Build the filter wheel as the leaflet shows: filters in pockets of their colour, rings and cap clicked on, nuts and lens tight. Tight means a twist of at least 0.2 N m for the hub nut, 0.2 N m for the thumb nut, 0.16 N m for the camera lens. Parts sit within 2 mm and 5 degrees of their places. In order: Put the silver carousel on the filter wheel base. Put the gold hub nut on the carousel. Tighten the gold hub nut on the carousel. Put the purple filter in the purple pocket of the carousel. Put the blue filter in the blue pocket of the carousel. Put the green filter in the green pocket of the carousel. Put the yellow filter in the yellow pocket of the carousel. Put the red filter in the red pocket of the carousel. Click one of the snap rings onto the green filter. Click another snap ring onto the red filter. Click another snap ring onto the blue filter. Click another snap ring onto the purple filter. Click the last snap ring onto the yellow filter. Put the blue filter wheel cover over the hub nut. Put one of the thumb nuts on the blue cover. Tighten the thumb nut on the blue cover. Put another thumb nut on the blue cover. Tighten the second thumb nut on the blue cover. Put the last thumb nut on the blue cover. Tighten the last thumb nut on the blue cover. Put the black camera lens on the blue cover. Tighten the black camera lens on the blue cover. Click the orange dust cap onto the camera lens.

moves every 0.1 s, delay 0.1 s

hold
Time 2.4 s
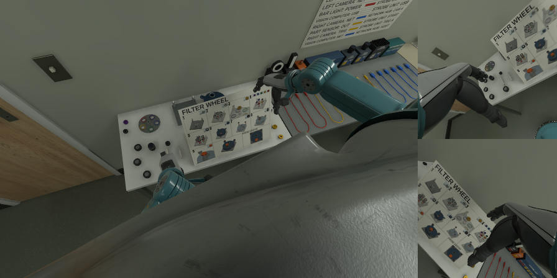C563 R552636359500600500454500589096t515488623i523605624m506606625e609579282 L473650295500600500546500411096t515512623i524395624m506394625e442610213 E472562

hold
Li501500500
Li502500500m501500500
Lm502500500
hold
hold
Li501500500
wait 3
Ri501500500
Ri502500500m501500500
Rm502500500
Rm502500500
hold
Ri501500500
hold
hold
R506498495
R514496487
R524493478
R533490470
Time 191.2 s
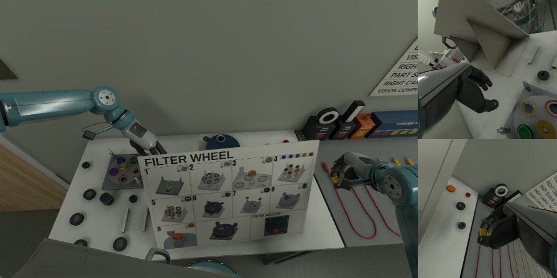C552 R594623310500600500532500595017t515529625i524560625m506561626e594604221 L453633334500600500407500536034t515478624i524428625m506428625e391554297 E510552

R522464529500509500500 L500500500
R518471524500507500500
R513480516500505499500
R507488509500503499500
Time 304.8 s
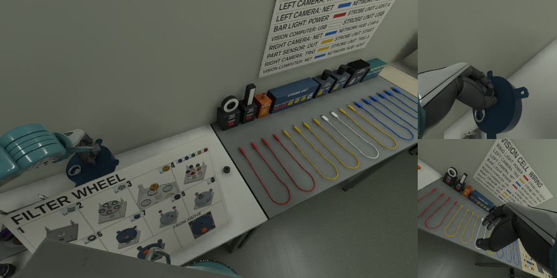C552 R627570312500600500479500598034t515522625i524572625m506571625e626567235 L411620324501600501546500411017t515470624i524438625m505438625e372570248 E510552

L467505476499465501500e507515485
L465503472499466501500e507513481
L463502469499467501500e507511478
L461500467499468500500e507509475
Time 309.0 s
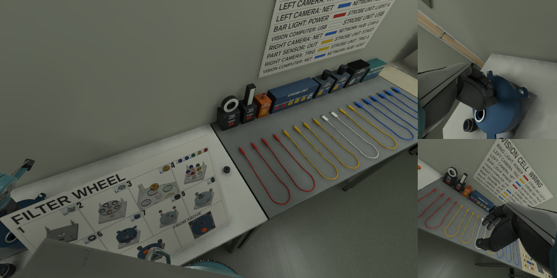C552 R627570312500600500479500598034t515522625i524572625m506571625e626567235 L363638289500600497600500505017t515470624i524438625m505438625e383583219 E510552

L500501500
hold
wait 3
L501500499
hold
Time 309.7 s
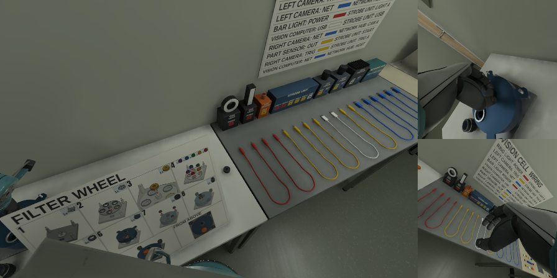C552 R627570312500600500479500598034t515522625i524572625m506571625e626567235 L363639289500600497600500505017t515470624i524438625m505438625e384583219 E510552

L500500499500500500500
hold
L500500500
L500501500t502477492i497513496m501512495
Lt500492498i499505499m500504499
Lt500501500i500499500m500499500
Lt500501500i500499500m499499500
L501501500t500501500i500498500m500498500
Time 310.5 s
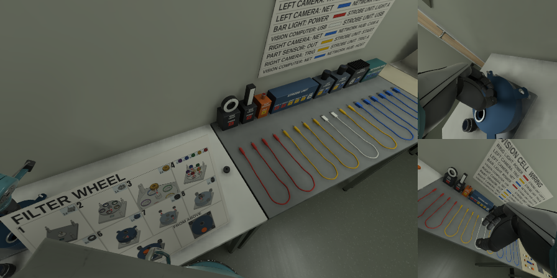C552 R626570312500600500479500598034t515522625i524572625m506571625e626567235 L363639289500600497600500505019t514471624i524438626m505437626e384583219 E510552

Lt500501500i500497500m500498500
Lt500505500i500493500m500494500
Lt501506500i500491500m501492499
Li500491500
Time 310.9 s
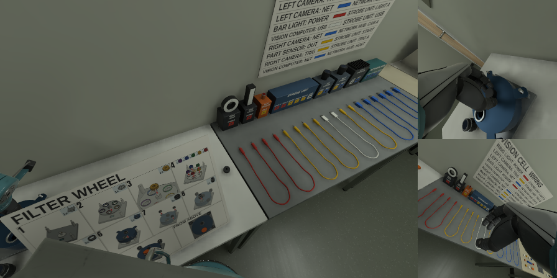C552 R626570312500600500479500598034t515522625i524572625m506571625e626567235 L363639289500600497600500505026t514474624i524434625m505432626e384583219 E510552

Li500492500m501498500
hold
hold
L500499500i500499500
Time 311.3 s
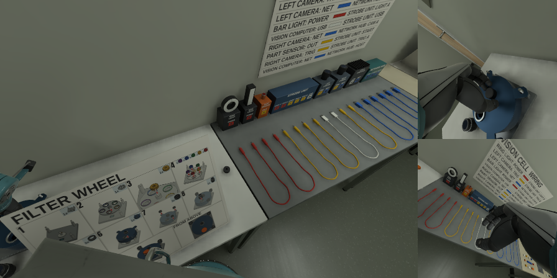C552 R626570312500600500479500598034t515522625i524572625m506571625e626567235 L363639289500600497600500505036t515478624i524426625m506428625e384583219 E510552

L500492500
L499484501t500496500i500501500m500502500
L496477508501500500500t501490499i499504500m500504499e492493506
L493475515502500500500t500500501i500504500m500499500e490493512
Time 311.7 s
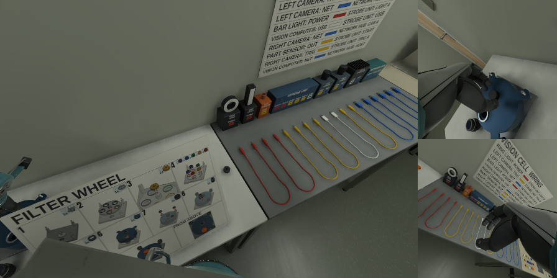C552 R626570312500600500479500598034t515522625i524572625m506571625e626567235 L363634289500600497600500505034t515477624i524425625m506430625e383583219 E510552

L492481517502500500500t500503500m500498500
L494490513502500500500
L497496507
hold
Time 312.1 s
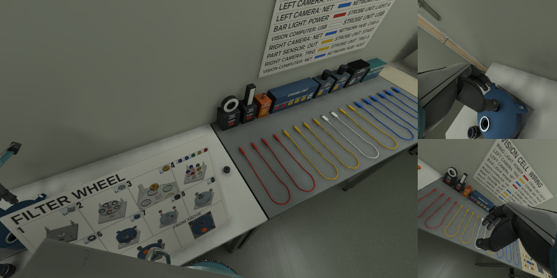C552 R626570312500600500479500598034t515522625i524572625m506571625e626567235 L360627296500600500600500505034t515477624i524429625m506429625e380581223 E510552

hold
hold
B498503503
B492510510
B485520519
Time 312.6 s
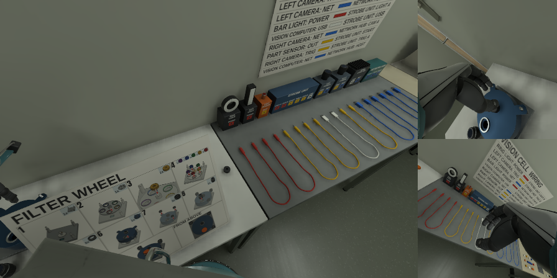C552 R626570312500600500479500598034t515522625i524572625m506571625e625567235 L360627296500600500600500505034t515478624i524429625m506429625e380581224 E510552

B477530529
L497501499 B470537537
B465543543
B463546547
